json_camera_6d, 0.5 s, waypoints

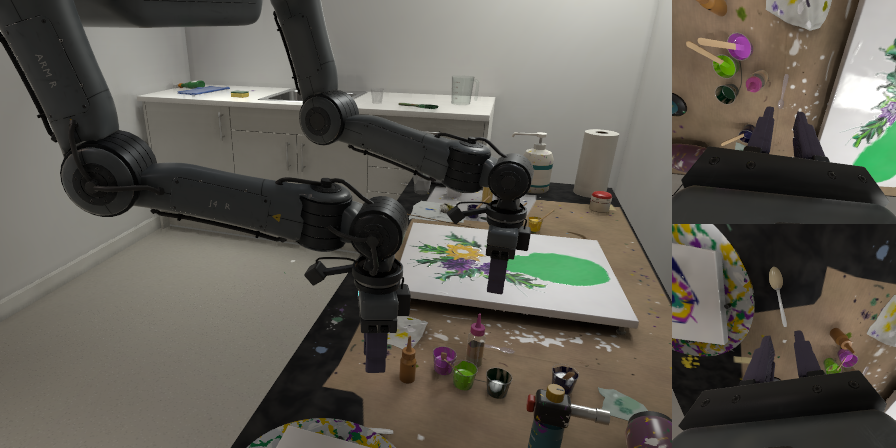R 57 196 733, 0 92 39, -1 -39 92, 30. L 304 110 931, 0 92 39, 34 -36 87, 30. Base. Camera 617, 0 -92 -39
{"right": {"position": [0.057, 0.196, 0.733], "rotation": [-1.000, 0.003, -0.009, -0.009, -0.387, 0.922], "gripper": 0.030}, "left": {"position": [0.304, 0.110, 0.931], "rotation": [-0.939, -0.130, 0.319, 0.344, -0.363, 0.866], "gripper": 0.030}, "base": [0.000, 0.000, 0.000]}

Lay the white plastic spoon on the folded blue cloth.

{"right": {"position": [0.050, 0.285, 0.770], "rotation": [-1.000, 0.004, -0.009, -0.010, -0.387, 0.922], "gripper": 0.030}, "left": {"position": [0.302, 0.197, 0.972], "rotation": [-0.935, -0.135, 0.327, 0.353, -0.369, 0.860], "gripper": 0.030}, "base": [0.000, 0.000, 0.000]}
